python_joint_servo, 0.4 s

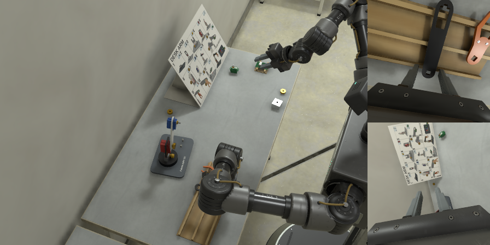R joints 147 42 -125 141 -69 -19 93, 513 -300 343, 77 -6 -64, -64 -3 -76, 32. L joints 97 21 -114 111 -67 -2 1, 466 155 28, 0 0 -100, 4 -100 0, 50. Torso joints 690. Base. Camera 178 1030 1657, 29 -55 -78, -90 -43 -3
right.servo_j([2.572, 0.729, -2.180, 2.460, -1.208, -0.329, 1.616])
right.gripper.move(0.032)
left.servo_j([1.685, 0.363, -1.995, 1.929, -1.175, -0.028, 0.010])
left.gripper.move(0.050)
torso.move(0.690)
base.move(0.000, 0.000, 0.000)

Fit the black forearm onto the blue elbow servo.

right.servo_j([2.571, 0.729, -2.180, 2.458, -1.208, -0.328, 1.613])
left.servo_j([1.683, 0.363, -1.996, 1.928, -1.174, -0.032, 0.010])
left.gripper.move(0.000)
